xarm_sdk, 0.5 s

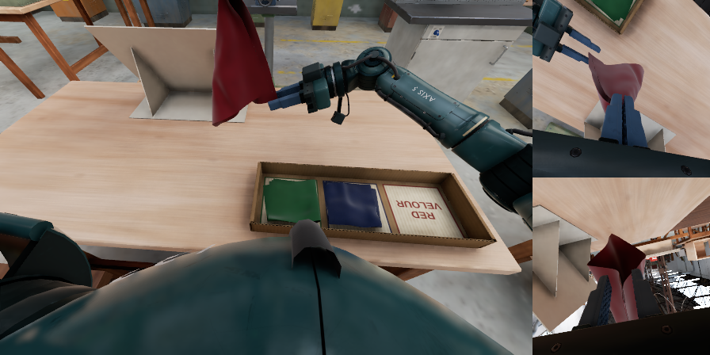R 537 69 178, -8 92 -38, -100 -9 0, 26. L 511 143 378, 0 0 -100, -46 89 0, 2. Base. Head 10 52. Camera 103 13 441, 61 11 -79, 17 -98 0
right.set_servo_cartesian([536.9, 69.5, 177.9, 179.7, 68.0, -85.3])
right.set_gripper_position(204)
left.set_servo_cartesian([511.1, 143.3, 377.5, 179.8, -0.1, -152.4])
left.set_gripper_position(14)
base.move(0.0, 0.0, 0.0)
head.move(10.0, 52.0)

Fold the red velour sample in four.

right.set_servo_cartesian([536.3, 69.5, 180.3, 179.8, 68.0, -85.3])
right.set_gripper_position(71)
left.set_servo_cartesian([511.2, 143.3, 377.6, 179.8, -0.1, -152.4])
left.set_gripper_position(22)
base.move(0.0, 0.1, 0.0)
head.move(9.9, 51.9)
